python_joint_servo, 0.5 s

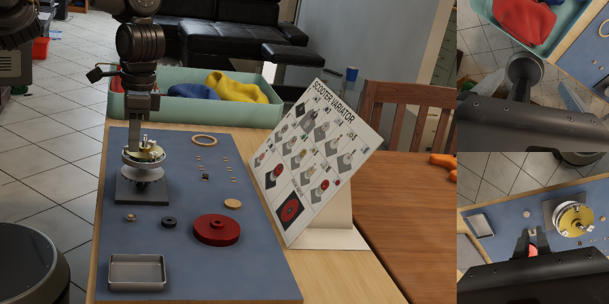R joints 28 126 -43 113 -68 25 117, 219 -655 179, 0 -1 -100, 36 93 0, 15. L joints 150 -3 -113 102 -47 53 -156, 385 -28 324, 0 0 -100, 0 -100 0, 110. Torso joints 596. Base. Camera -190 -1580 623, 52 75 -40, 85 -52 13
right.servo_j([0.482, 2.202, -0.754, 1.964, -1.184, 0.433, 2.038])
right.gripper.move(0.015)
left.servo_j([2.621, -0.055, -1.965, 1.787, -0.818, 0.922, -2.716])
left.gripper.move(0.110)
torso.move(0.596)
base.move(0.000, 0.000, 0.000)

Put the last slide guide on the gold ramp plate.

right.servo_j([0.443, 2.195, -0.562, 2.196, -1.195, 0.424, 2.332])
right.gripper.move(0.013)
left.servo_j([2.622, -0.054, -1.966, 1.787, -0.818, 0.924, -2.718])
